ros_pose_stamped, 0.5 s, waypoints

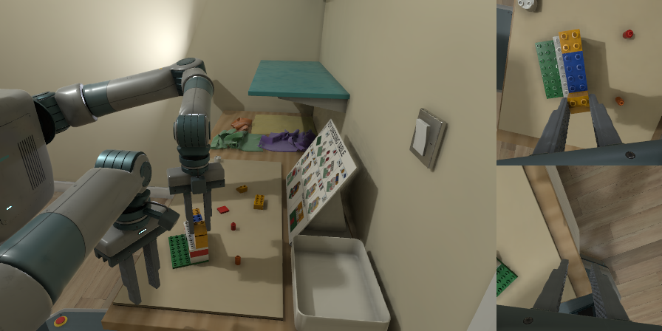R 461 -202 897, 0 0 -100, -56 -83 0, 36. L 541 -2 897, 1 0 -100, 95 31 0, 31. Base. Camera 658 -642 1384, 1 90 -44, 100 0 2
right_pose: {position: {x: 0.4614, y: -0.2022, z: 0.8972}, orientation: {x: -0.957, y: 0.290, z: 0.001, w: 0.001}}
right_gripper: {position: 0.0356}
left_pose: {position: {x: 0.5414, y: -0.0018, z: 0.8974}, orientation: {x: 0.587, y: 0.809, z: 0.000, w: 0.003}}
left_gripper: {position: 0.0306}
base: {forward: 0.0000, left: 0.0000, turn_left: 0.000}

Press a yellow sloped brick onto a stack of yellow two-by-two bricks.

right_pose: {position: {x: 0.4615, y: -0.2022, z: 0.8970}, orientation: {x: -0.957, y: 0.290, z: 0.001, w: 0.000}}
left_pose: {position: {x: 0.5436, y: 0.0013, z: 0.8936}, orientation: {x: 0.587, y: 0.809, z: -0.001, w: -0.001}}
left_gripper: {position: 0.0204}
base: {forward: -0.0001, left: 0.0000, turn_left: 0.001}
